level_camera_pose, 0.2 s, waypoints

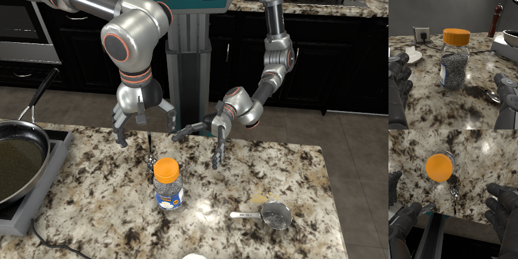R -112 482 443, 0 100 0, -97 0 -25, 95, tips 0 -57 145, 23 56 147, 0 56 147, -23 56 147. L 4 635 511, -59 8 -80, -80 0 59, 125, tips 0 72 145, 23 -71 147, 0 -71 147, -23 -71 146. Base. Camera 757, 0 73 68, 100 0 0
R472620361500600500403500475095t500500500i500500500m500500500r500500500 L501659378441508420420500559125t500500500i500500500m500500500r500500500 B500500500

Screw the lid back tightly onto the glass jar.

done
